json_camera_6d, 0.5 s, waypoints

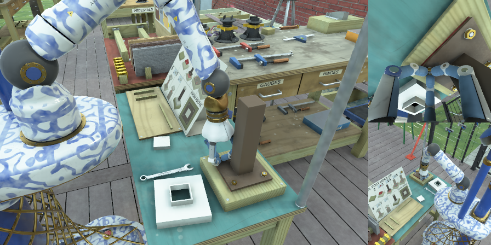R 108 116 765, 11 87 49, 51 37 -77, 8, tips 0 -13 132, 11 6 133, -9 7 133. Base. Camera 1349, -2 -82 -57
{"arm": {"position": [0.108, 0.116, 0.765], "rotation": [0.851, -0.336, 0.403, 0.513, 0.371, -0.774], "gripper": 0.008, "thumb": [0.000, -0.013, 0.132], "index": [0.011, 0.006, 0.133], "middle": [-0.009, 0.007, 0.133]}, "base": [0.000, 0.000, 0.000]}

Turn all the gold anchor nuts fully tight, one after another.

{"arm": {"position": [0.109, 0.116, 0.765], "rotation": [0.852, -0.336, 0.402, 0.512, 0.371, -0.775], "gripper": 0.020, "thumb": [0.000, -0.018, 0.132], "index": [0.016, 0.009, 0.133], "middle": [-0.015, 0.009, 0.133]}, "base": [0.000, 0.000, 0.000]}
